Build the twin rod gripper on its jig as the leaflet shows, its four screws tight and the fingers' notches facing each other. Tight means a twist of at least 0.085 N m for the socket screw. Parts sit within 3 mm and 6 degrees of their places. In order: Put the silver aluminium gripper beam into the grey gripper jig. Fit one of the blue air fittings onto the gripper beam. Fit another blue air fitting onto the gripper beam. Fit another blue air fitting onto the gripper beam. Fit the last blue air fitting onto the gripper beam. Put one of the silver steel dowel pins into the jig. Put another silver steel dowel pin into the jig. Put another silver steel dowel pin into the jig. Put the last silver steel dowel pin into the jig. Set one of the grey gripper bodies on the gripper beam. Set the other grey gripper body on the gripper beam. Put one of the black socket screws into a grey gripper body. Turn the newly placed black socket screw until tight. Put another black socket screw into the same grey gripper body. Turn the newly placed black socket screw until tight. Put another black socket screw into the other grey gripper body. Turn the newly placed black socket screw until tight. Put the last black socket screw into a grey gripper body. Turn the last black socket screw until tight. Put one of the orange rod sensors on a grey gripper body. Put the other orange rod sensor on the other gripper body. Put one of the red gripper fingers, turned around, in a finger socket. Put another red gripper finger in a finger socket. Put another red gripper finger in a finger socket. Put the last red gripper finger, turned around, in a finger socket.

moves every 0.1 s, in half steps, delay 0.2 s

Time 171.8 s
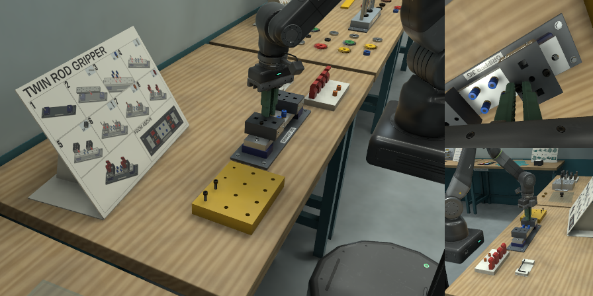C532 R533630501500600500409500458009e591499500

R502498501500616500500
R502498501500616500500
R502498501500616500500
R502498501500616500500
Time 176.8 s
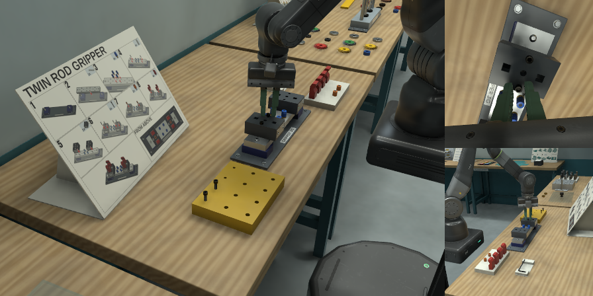C532 R533630501500600500401500484015e591499500

R502498501500382500500
R502498501499384502500
R504498501499384502500
R502498501500392500500
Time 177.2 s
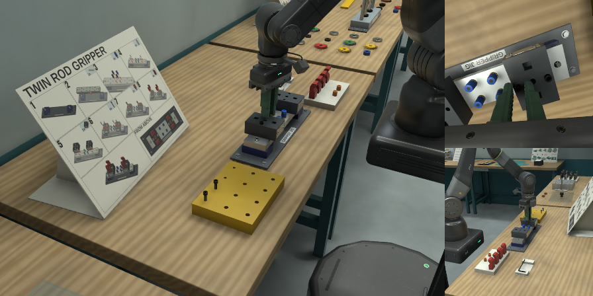C532 R533630501500600500451500413015e591499500

R502500501500434500500
R502500501500476500500
hold
hold
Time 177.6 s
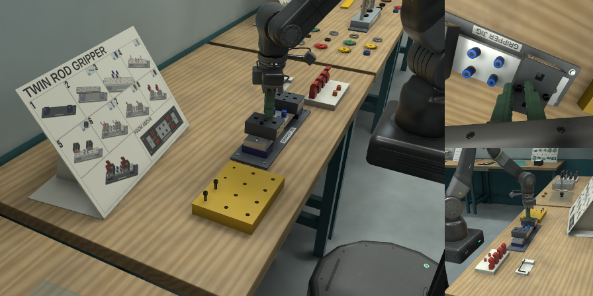C532 R533630501500600500502500400015e591499500

R502498501500502500485
hold
hold
hold
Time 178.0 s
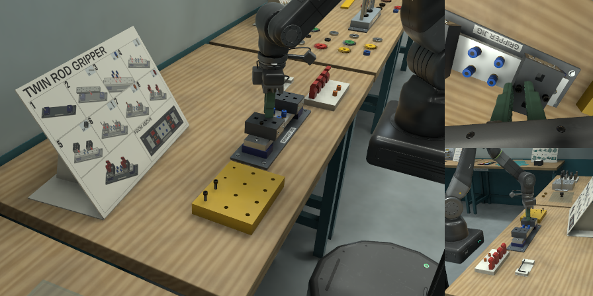C532 R533630501500600500502500400009e591499500

R502500501499508502500
R502500501500550500500
R502500501500594500500
R502500501500612500500
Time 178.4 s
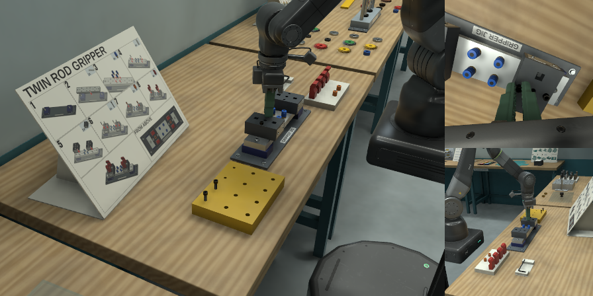C532 R533630501500600500494500400008e591499500

R502500501500616500500
R501500503500616500500
R501500503500616500500
R501500503500616500500
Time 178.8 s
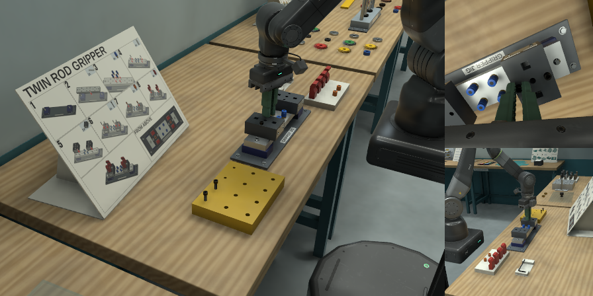C532 R533630501500600500414500448008e591499500

R502500501500616500500
R502500501500616500500
R502500501500616500500
R502500501500616500500
